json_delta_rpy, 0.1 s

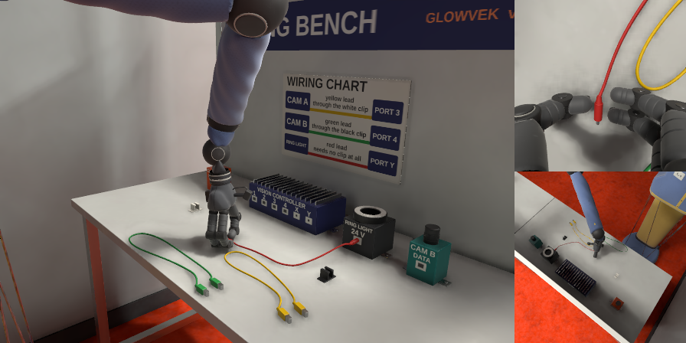R 667 -298 4, 6 -10 -99, -87 -50 0, 22, tips 0 -23 159, 15 22 160, -15 21 159. Base. Camera 36 -1150 518, 63 73 -28, 76 -65 1

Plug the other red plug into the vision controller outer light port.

{"arm": {"grip": 0.11, "thumb": {"thumb_x": 0.0, "thumb_y": 4.9, "thumb_z": 0.0}, "index": {"index_x": 0.0, "index_y": -4.9, "index_z": -0.1}, "middle": {"middle_x": 0.0, "middle_y": -5.0, "middle_z": 0.3}}}
